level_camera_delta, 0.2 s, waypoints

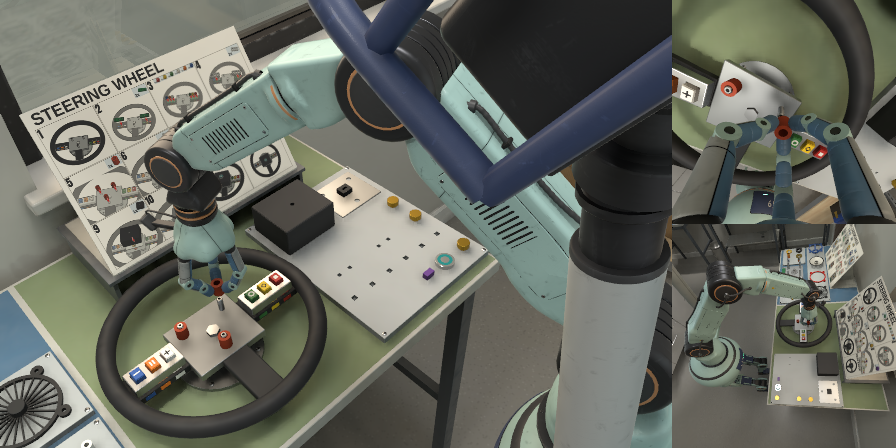R -225 723 657, 0 100 0, 72 0 69, 15, tips 0 -15 146, 13 7 146, -14 8 146. Base. Camera 823, -3 68 74, 100 5 0

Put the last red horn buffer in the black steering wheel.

R498506498500500500485t500504498i494496497m505497497 B500500500
